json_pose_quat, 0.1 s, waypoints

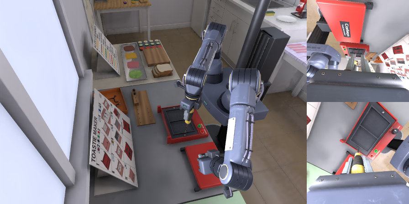R 379 265 1015, 2 -1 -100, -77 -64 -1, 29. L 387 484 1007, 0 -70 -71, 100 0 0, 18. Base. Camera 661 840 1691, -14 -71 -69, -98 20 -1
{"right": {"position": [0.379, 0.265, 1.015], "rotation": [0.001, 0.906, -0.423, 0.009], "gripper": 0.029}, "left": {"position": [0.387, 0.484, 1.007], "rotation": [0.269, 0.654, 0.654, -0.270], "gripper": 0.018}, "base": [0.000, 0.000, 0.000]}

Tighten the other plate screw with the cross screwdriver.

{"right": {"position": [0.378, 0.264, 1.010], "rotation": [0.003, 0.809, -0.588, 0.009], "gripper": 0.000}}
